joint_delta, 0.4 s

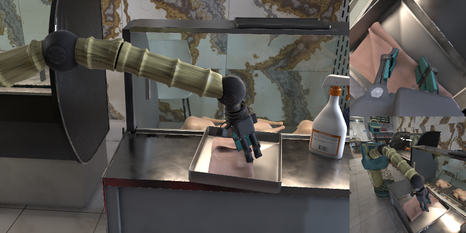R joints 119 37 -22 40 20 -55 -28, 880 -888 920, 39 -4 -92, -36 -93 -11, 55. Torso joints 531. Camera -2 -1589 1493, 59 71 -39, 77 -64 0

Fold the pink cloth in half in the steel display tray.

R475497507487502508504533
